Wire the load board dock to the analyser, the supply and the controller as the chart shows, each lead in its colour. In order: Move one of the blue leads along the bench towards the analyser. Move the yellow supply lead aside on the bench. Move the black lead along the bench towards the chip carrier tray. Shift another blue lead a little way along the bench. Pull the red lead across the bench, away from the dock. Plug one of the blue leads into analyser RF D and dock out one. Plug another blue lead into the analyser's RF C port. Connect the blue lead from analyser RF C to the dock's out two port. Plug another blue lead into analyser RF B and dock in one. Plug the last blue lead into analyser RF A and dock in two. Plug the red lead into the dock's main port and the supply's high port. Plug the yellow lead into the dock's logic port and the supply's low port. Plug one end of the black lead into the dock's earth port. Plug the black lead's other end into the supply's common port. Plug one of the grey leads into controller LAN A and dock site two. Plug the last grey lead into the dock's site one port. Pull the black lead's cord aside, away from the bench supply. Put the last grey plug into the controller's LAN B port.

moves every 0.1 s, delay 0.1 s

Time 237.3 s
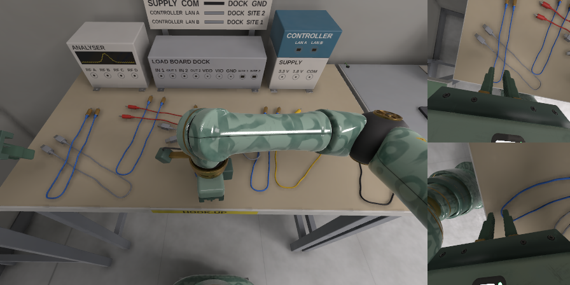C553 R498612298500600500493500600020e569566303 L400586310500591541600500500020e361538226 E500554

R502500501
R503501501
R505502502500499500500
R505503502
R505503502
R505503501
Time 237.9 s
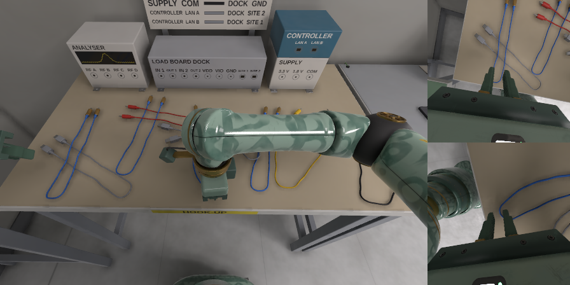C553 R500612299500600500492500600020e571567302 L400586310500591541600500500020e361538226 E500554

R505503501
R503503501
R501503500
R500504500
R500504500
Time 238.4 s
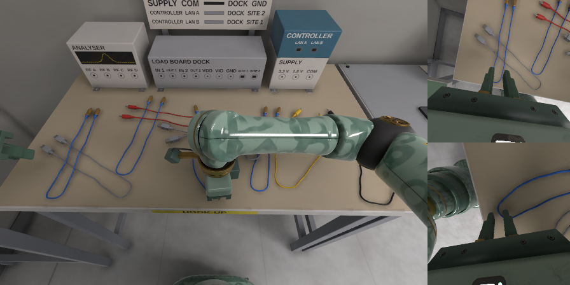C553 R502614300500600500492500600020e573568301 L400586310500591541600500500020e361538226 E500554

R500504500
R500504499
R500504499e501508497
R500504499
R500503500
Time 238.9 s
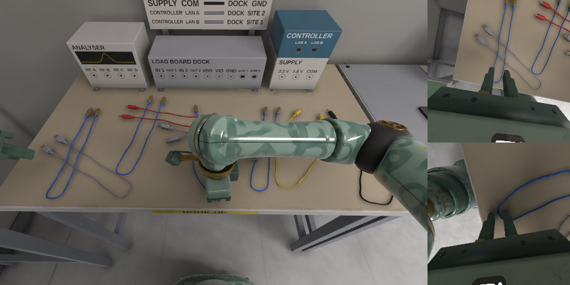C553 R502616300500600500492500600020e573571300 L400586310500591541600500500020e361538226 E500553

R500500500
hold
L500500500
hold
hold
hold
